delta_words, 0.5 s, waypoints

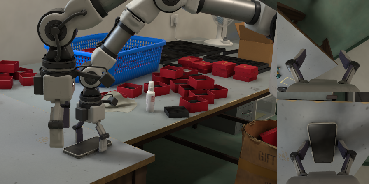R -126 528 1239, 0 100 0, 78 0 -63, 88. L -144 337 832, 0 100 0, 4 0 -100, 96. Camera 1297, 1 28 96, 100 -3 0

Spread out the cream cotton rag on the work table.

R up 31 away 10 tipaway 0 L right 0 tipaway 0
